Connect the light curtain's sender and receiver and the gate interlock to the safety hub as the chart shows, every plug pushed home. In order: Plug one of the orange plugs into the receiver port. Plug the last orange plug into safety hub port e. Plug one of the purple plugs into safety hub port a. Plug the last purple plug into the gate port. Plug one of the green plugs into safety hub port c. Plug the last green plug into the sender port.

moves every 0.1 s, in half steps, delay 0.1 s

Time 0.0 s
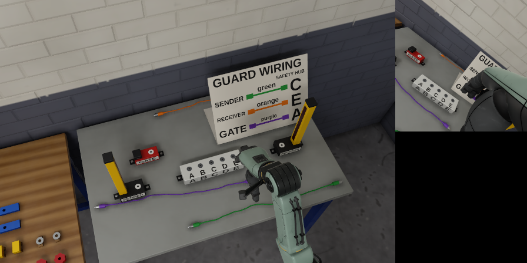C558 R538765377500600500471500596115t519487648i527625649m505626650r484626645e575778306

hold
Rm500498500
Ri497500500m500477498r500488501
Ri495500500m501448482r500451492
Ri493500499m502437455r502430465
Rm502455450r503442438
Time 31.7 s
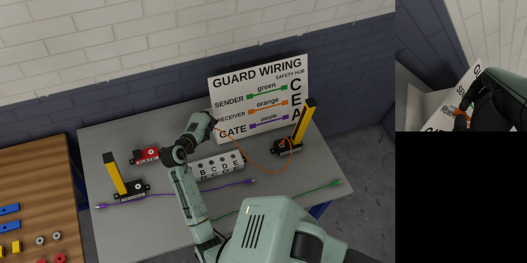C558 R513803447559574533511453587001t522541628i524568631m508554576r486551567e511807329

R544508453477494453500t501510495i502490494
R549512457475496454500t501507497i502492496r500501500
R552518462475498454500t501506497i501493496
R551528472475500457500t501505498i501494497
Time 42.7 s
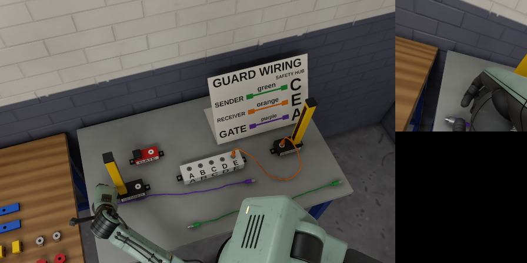C558 R407834383470595509504492600012t522534629i523579631m508552589r487548580e499810308

R500534504
R499526503
R501520502
R501510502
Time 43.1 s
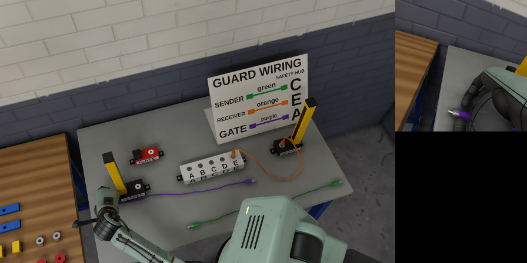C558 R407841383470595510504491600012t522534629i523579631m508552589r487548580e500811307

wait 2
Rt500501501i500498500
Rt500505500i500495500
hold
Ri501495500
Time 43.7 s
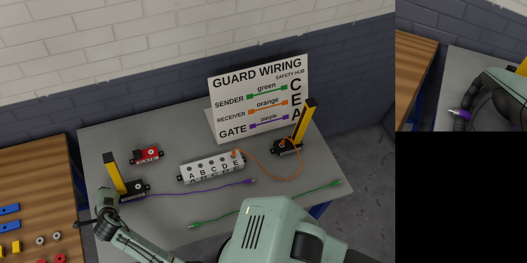C558 R406842383470595510504491600010t522536629i523577631m508552589r487548580e500811307

Ri501495500
Ri501495500
Rt500501501i501495500
Rt500498500i500499499
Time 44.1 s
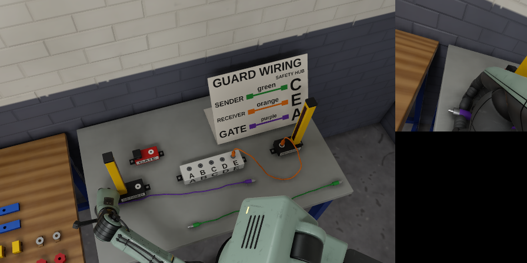C558 R406842383470595510504491600003t522539628i524571631m508552589r487548580e500811307

Rt500501499i500498498m500500499r500500499
Rt500504498i500495497m500500496r500500496
Rt501506497i501494497
Rm500500496r500500496
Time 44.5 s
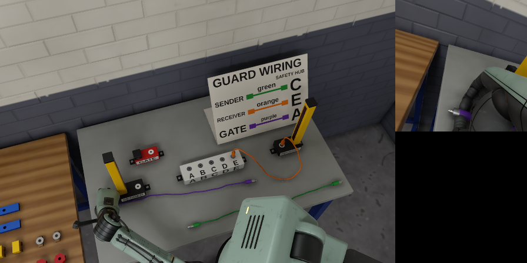C558 R406842383470595510504491599002t523539628i524569630m508552588r487548578e500811307

Rt500507498i501494498m500500496r500500497
Rt500507498m500500496r500500497
Rm500500496r500501497
R503500501t500509497i501492497m500500496r500501497
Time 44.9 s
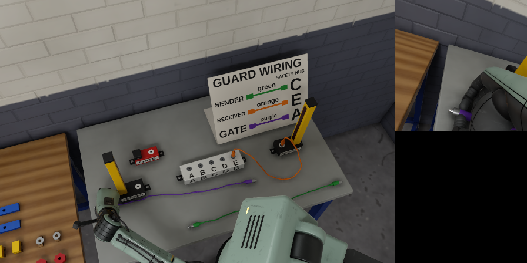C558 R406842383470595510504491599001t523540628i525568630m508553582r487548574e500811307

R503492501t501510496i502491496m500500496r500501497
R503484501r500501497
R503476501500500504500t501511495i502490495m500501498r500501497
R503468498504498507500m500501498r500501498
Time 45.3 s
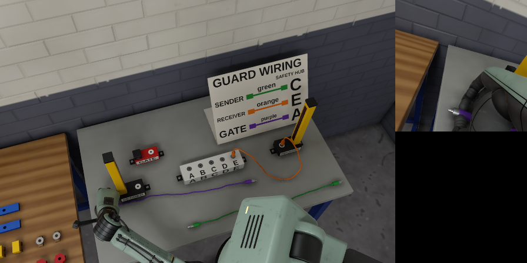C558 R407841383470595510504491600001t523540628i525568631m508553578r486550570e500811307

R511450491509496506500
R516432480510492505500t501509496i501491496m500501499r500501499
R523422466516486499500t501508496i501492496
R534422457522484493500t501509496i502491496
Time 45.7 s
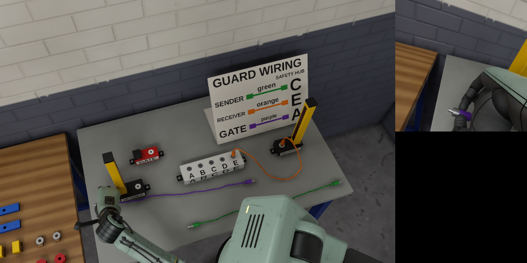C558 R409830381466593515502485599001t523540628i525568631m508554576r486551568e504812305

R550434463521486489500t501511495i502490495
R567448479521490484500
R585462500523494473500
R600474519527496464500
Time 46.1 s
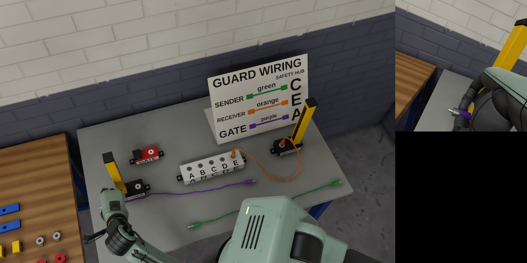C558 R420815374471592527490469595002t523540629i525568631m508554575r486551567e512814300

R605484531525500458500
R604492536524504452500
R598498542521506447500
R594504544518508446500
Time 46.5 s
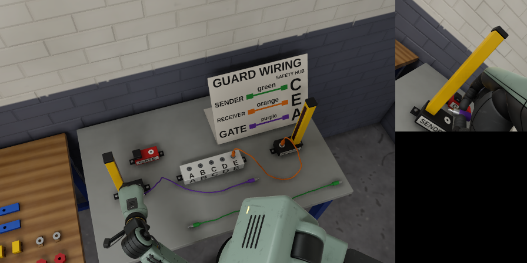C558 R444810380500590544477457588001t523540629i525567631m508554575r486551567e521815296

R592504544513508446500
R591504542511510446500
R592504544508514445500
R591506546505516445500
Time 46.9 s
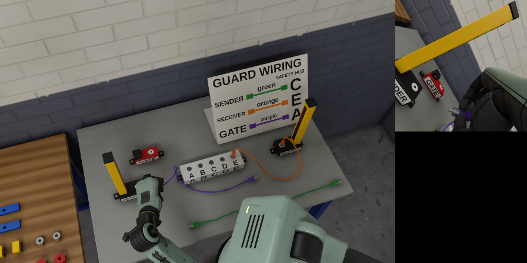C558 R466810390537578551465461585001t523540629i525567631m508554575r486551567e524815294

R591506554501520445500
R587504558498522449500
R570504562496522457500
R549504562496520464500
